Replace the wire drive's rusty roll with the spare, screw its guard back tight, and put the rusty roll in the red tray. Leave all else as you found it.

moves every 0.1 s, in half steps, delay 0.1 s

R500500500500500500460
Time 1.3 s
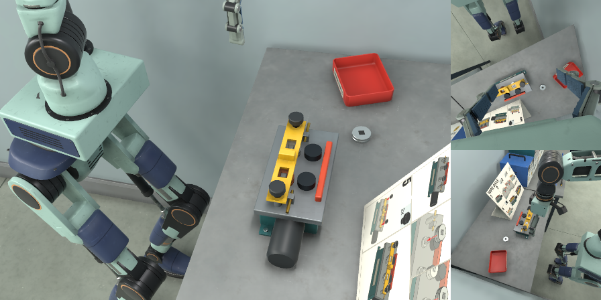C548 R498642455500600500542500591138e411566465

R506504493500512500460
R512512482500532500460
R519520474500558500460
R524524470500582500460
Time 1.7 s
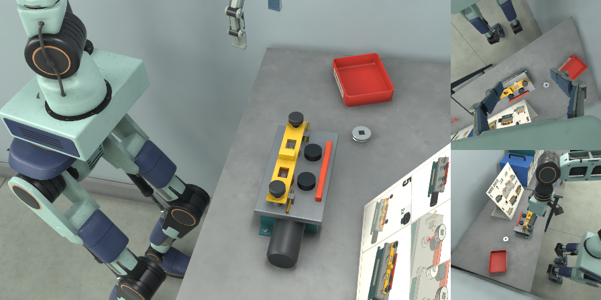C548 R501644451500600500564500577102e414567464

R525526467500592500460
R525528467500598500462
R524528470499598498500
R522528471499598498500
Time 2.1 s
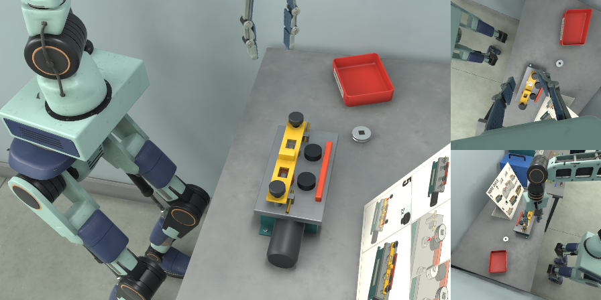C548 R506650444500600500599500515050e422568464

R520530471499596498500
R522532471499596498500
R521534473500600500500
R520536476500598500500
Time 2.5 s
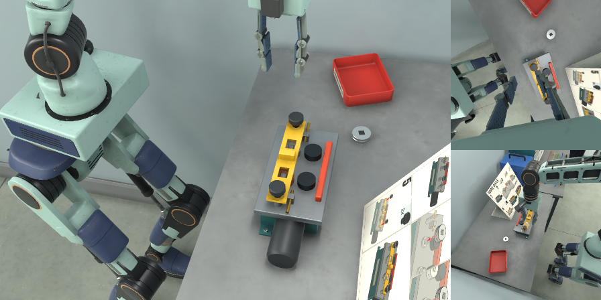C548 R511657438500600501583501444050e429571464

R516538478499598498500
R514540481499596498500
R511542484500588500500
R509544490500572500500
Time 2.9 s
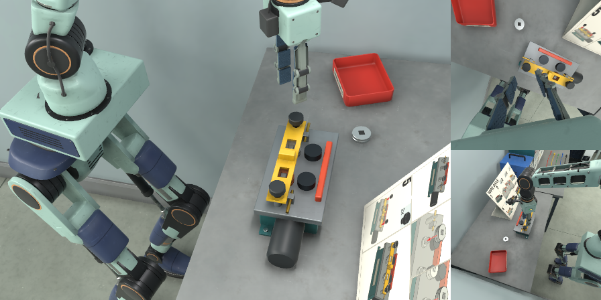C548 R514666434500600501525501403050e435573464

R504542494497548499500
R501534497497522499500
R500522500
hold
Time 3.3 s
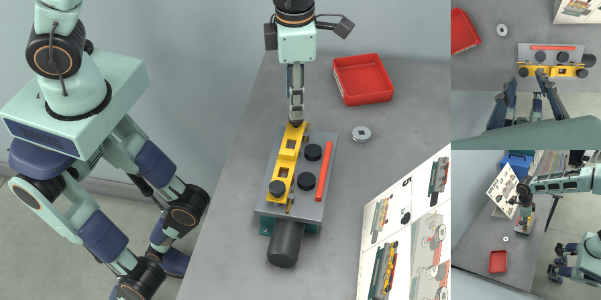C548 R515674433500600500502500400050e439575465

hold
hold
hold
R502514504500514500500
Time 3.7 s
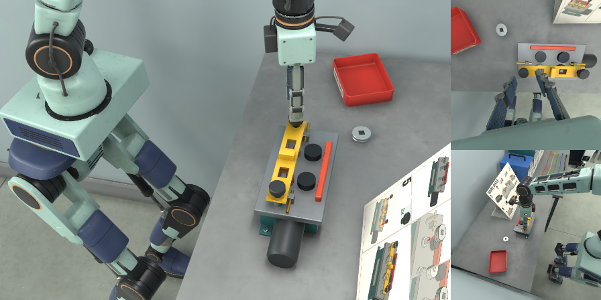C548 R515674433500600500503500400050e438575465

R503528507502528499500
R503538507500532500500
R502538504500528500500
R500530504500518500500
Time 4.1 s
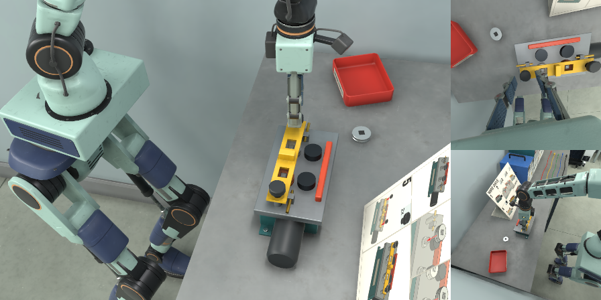C548 R515681434500600500481500402050e442576467

R501518502
R500510500
hold
hold
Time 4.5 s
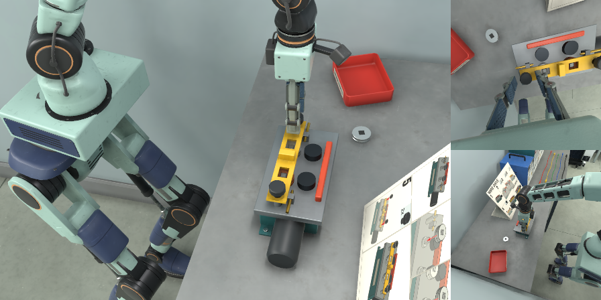C548 R515684435500600500478500402050e443577467

R500498500500500500460
R500500500500500500460
R500500500500500500460
R500500500500500500463
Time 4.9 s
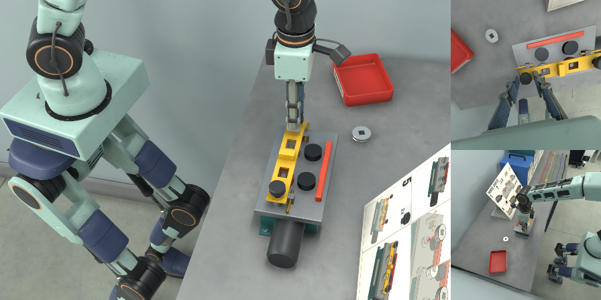C548 R515684435500600500478500402030e443577467

hold
hold
hold
hold
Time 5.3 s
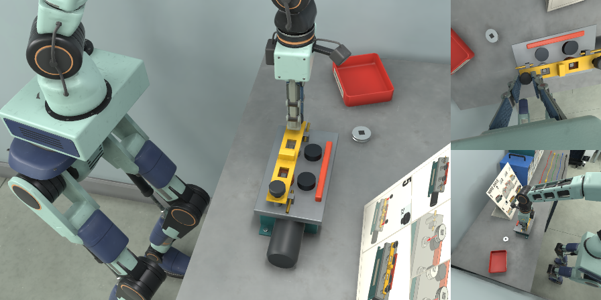C548 R515684435500600500478500402029e443577467

R500500500500454500500
R500498500500408500500
R500498500500392500500
R500498500500392500500
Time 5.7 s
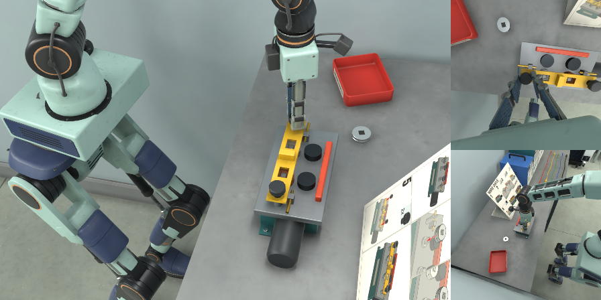C548 R515684434500600500533500405029e442576464

R501498502500394500500
R499498503500392500500
R499498503500390500500
R499498503500394500500
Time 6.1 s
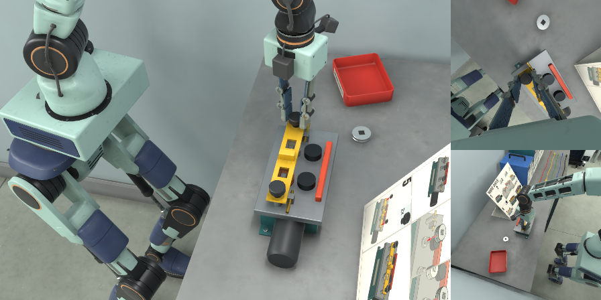C548 R515684434500600500591500459029e440576460

R499498503500394500500
R499498503500394500500
R499498503498394501500
R499496503498392501500
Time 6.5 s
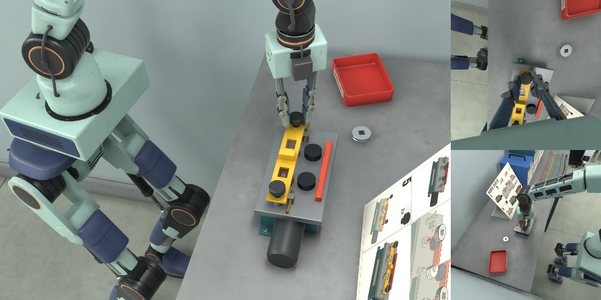C548 R516684434500600500592500539029e439576456

R499496503501394502500
R499496503501394502500
R497496503499392503500
R497496503499392503500
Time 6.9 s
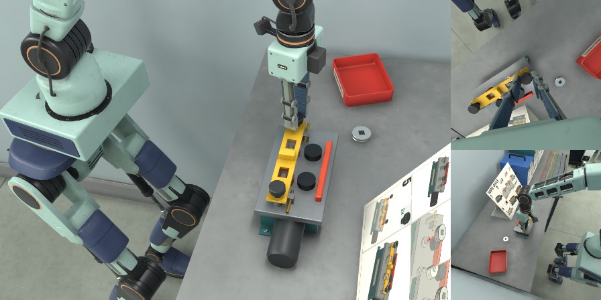C548 R516684434501600500535500594029e438576453

R496496502499392503500
R496496502498392501500
R496496502498394501500
R498496501498394501500
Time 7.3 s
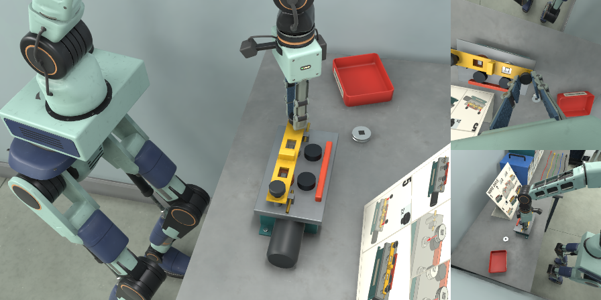C548 R516684435500600501454500589029e437576449

R498496501498394501500
R498494501498394501500
R498494501498392501500
R498494501500394500500
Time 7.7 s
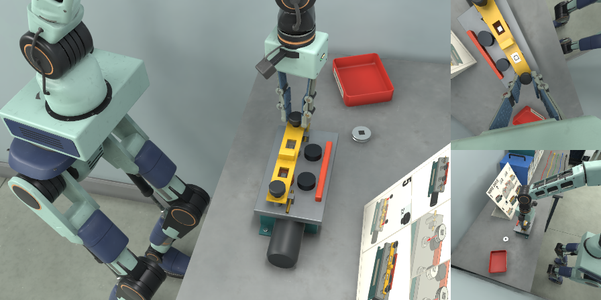C548 R516684435500600500404500528029e437576445

R498494501500392500500
R498494501500394500500
R498494501500394500500
R498494501500392500500
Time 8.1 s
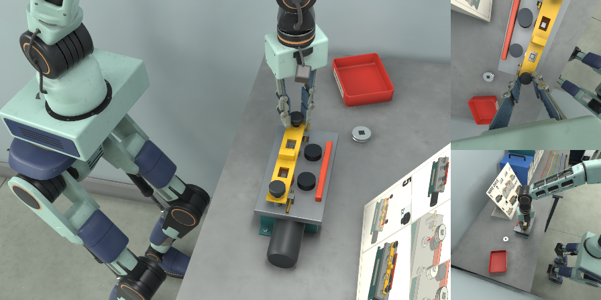C548 R515684435500600500415500448029e435577440

R498494501500394500500
R500494500500396500500
R501494502500420500500
R501494502500440500500
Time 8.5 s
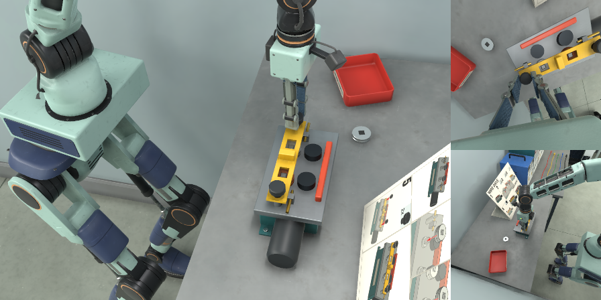C548 R515684434500600500471500404029e435578436

R499494503500452500500e497508477
R499496503501454502500e492526436
R499494503500462500500e492536421
hold
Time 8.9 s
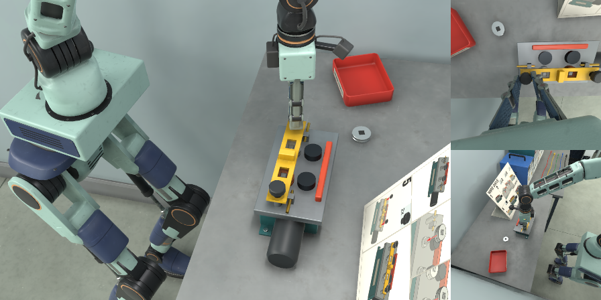C548 R515684434500600500505500400029e433583425

hold
hold
R500494504502500499514
R500494504500500500512
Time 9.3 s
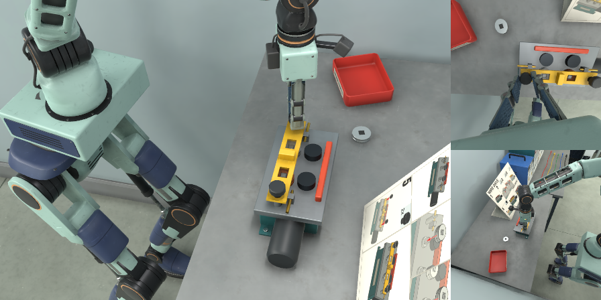C548 R515683434500600500506500400029e433584423

hold
R499500498
R498502496502520499500e497506488
R499502498502564499500e498502495
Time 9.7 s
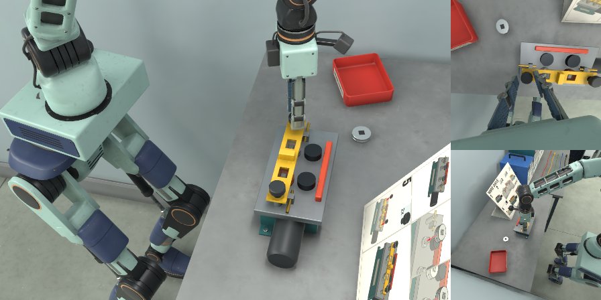C548 R515683435500600500500500400041e433584423

R500502500500596500500
R501500502500606500500
R501498502500608500500
R499500498500608500500
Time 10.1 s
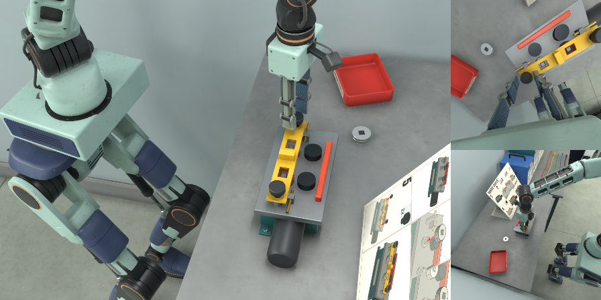C548 R515683435500600500431500428041e433581428

R500500500500608500500
R500500500500606500500
R500500500500606500500
R500500500500608500500
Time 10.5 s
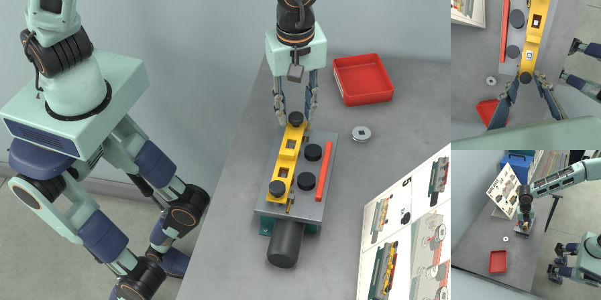C548 R515683435500600500400500501041e434579435

R500500500500608500500
R500500500500606500500
R500500500500608500500
R500500500500606500500
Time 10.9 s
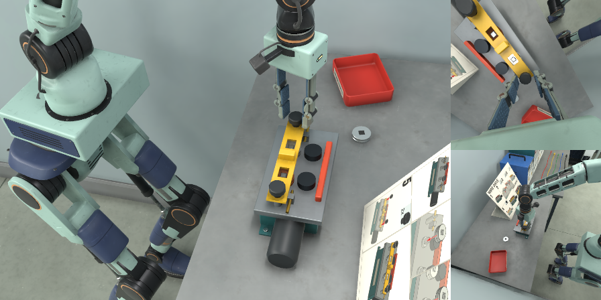C548 R515683435500600500433500574041e435577441

R500500500500608500500
R500500500500606500500
R500500500500606500500
R500500500500606500500
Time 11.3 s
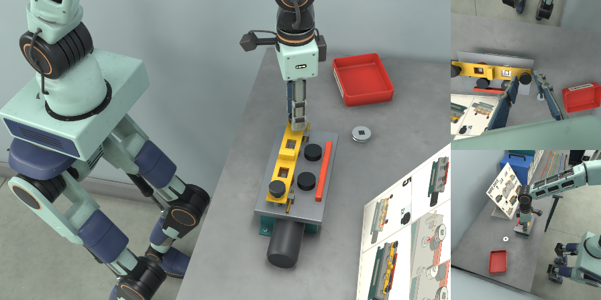C548 R515683435500600500509500600041e436576446

R499500498500606500500
R500500500500606500500
R500502500500608500500
R500502500500606500500
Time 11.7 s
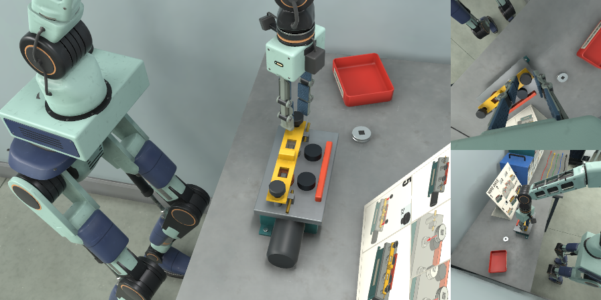C548 R515683435500600500579500561041e438576450

R500500500500606500500
R500500500500606500500
R500500500500608500500
R500500500500606500500
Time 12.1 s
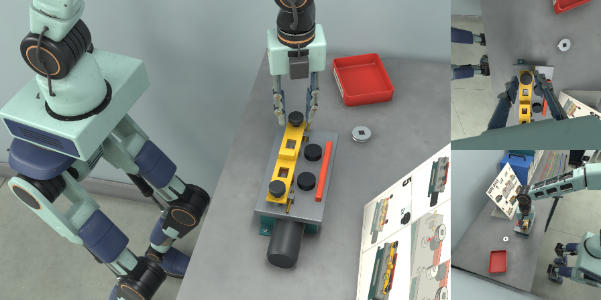C548 R515683435500600500599500483041e439576454

R500500500499604498500
R500500500499604498500
R498500501500606500500
R500502500500608500500
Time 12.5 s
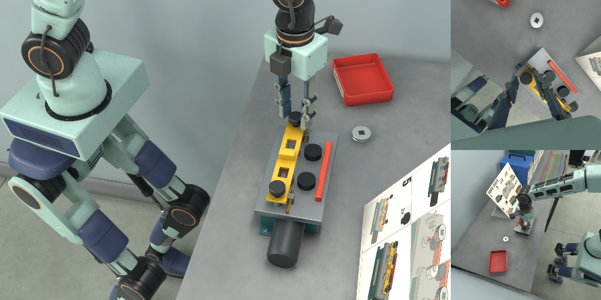C548 R515683435500600500556500417041e439576458

R500502500500608500500e504500509
R500500500500608500500
R499500498500588500500
R501500502500542500500
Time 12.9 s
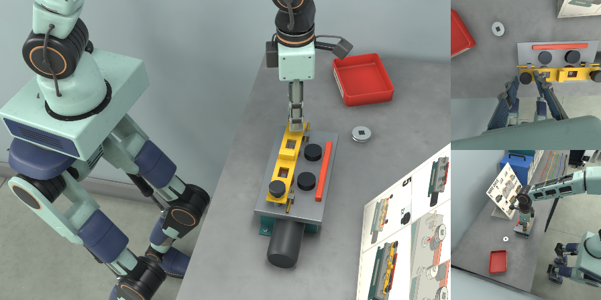C548 R515684435500600500483500401041e440576460

R500500500500510500500
hold
R500500500500500500460
hold
hold
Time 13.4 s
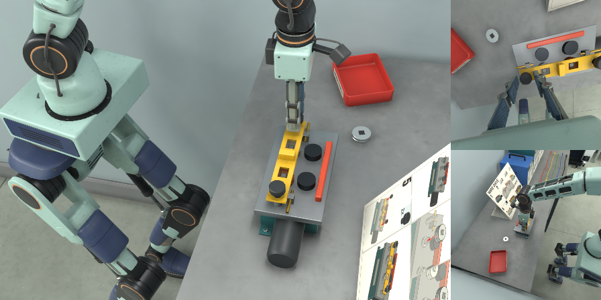C548 R515684435500600500478500402038e440576460

hold
hold
hold
hold
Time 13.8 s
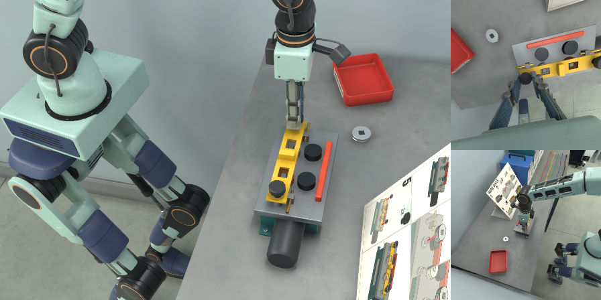C548 R515684435500600500478500402028e440576460

hold
R500500500500454500500
R500500500500408500500
R501500502500394500500
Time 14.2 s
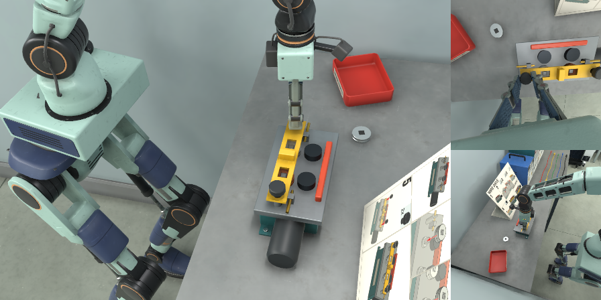C548 R515684435500600500513500401028e440576459

R501498502500394500500
R501498502500392500500
R499498503500394500500
R499498503500394500500
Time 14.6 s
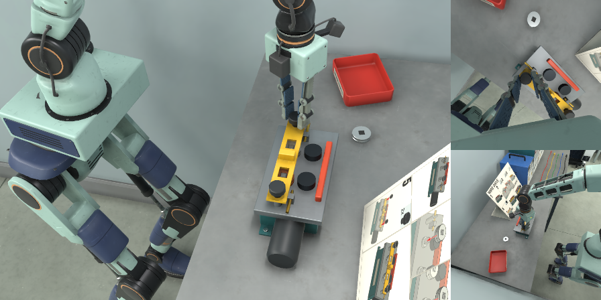C548 R515684434500600500581500442028e439576455

R499498503500394500500
R499498503500396500500
R499498503500392500500
R499498503500394500500
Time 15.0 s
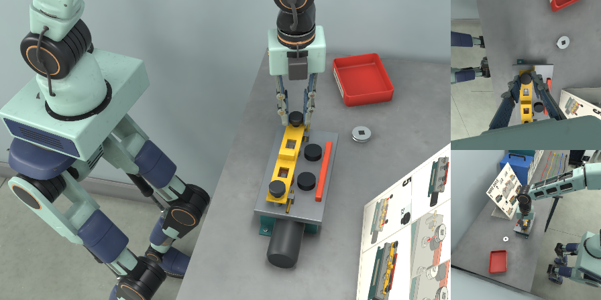C548 R516684434500600500598500519028e438576452

R499498503500394500500
R497496503500394500500
R497496503500392500500
R497496503500392500500
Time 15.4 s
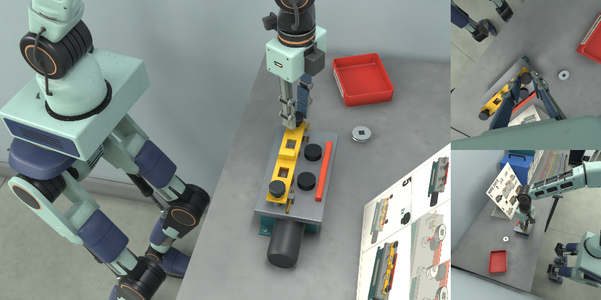C548 R516683434500600500553500585028e437576448

R497496503500394500500
R497496503500394500500
R496496502500392500500e494504476
R496496502498394501500
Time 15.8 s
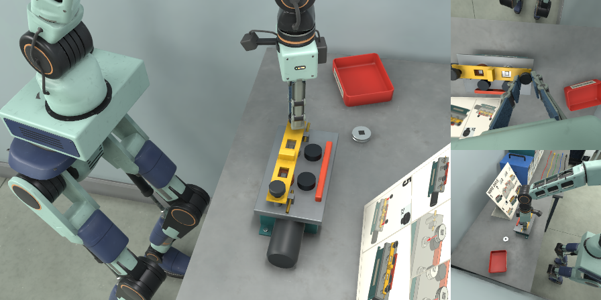C548 R516683434500600500474500596028e436576444

R496494502498394501500
R498494501498394501500
R498494501500392500500
R498494501500392500500
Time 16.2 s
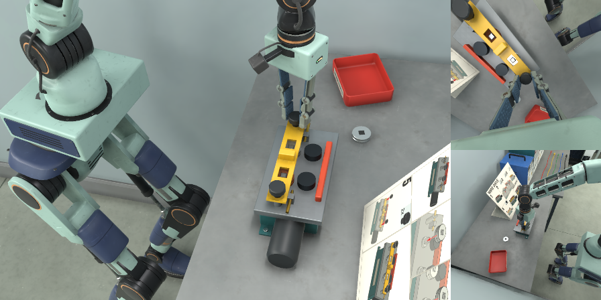C548 R516683435500600500412500547028e435577440

R498494501500392500500
R498494501500394500500
R498494501500394500500
R498494501500394500500e493510468
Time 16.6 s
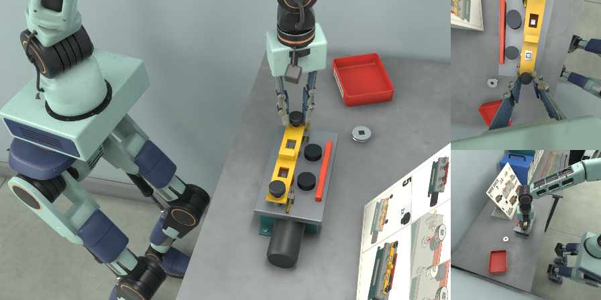C548 R515683435500600500406500466028e434579434

R499494503500394500500
R499494503500392500500
R499492503500396500500
R499492503500394500500
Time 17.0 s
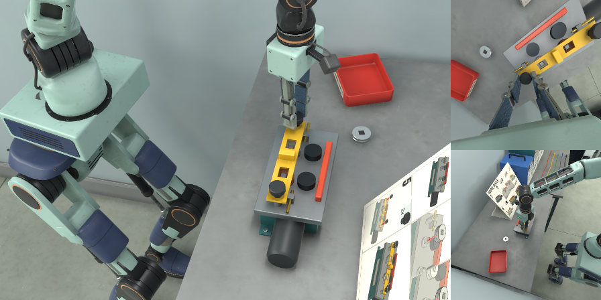C548 R515683434500600500460500408028e433582427

R499492503500400500500e497528449
R501492502500440500500e498524455
R501492502500480500500
hold
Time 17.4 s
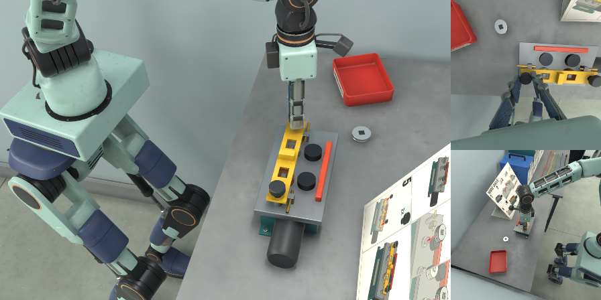C548 R515683434500600500507500400028e433586419

hold
R500492504500500500515
R500492504500500500512
hold
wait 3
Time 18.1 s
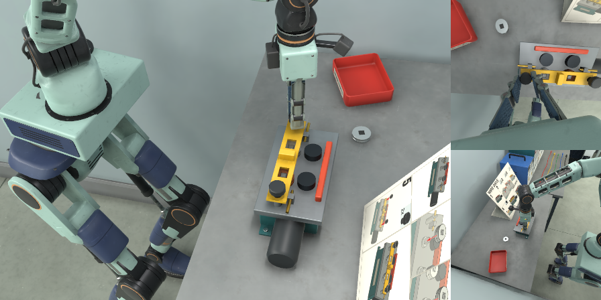C548 R516683435500600500507500400032e433586419

R498498501
hold
R499502498500526500500
R500502500500570500500
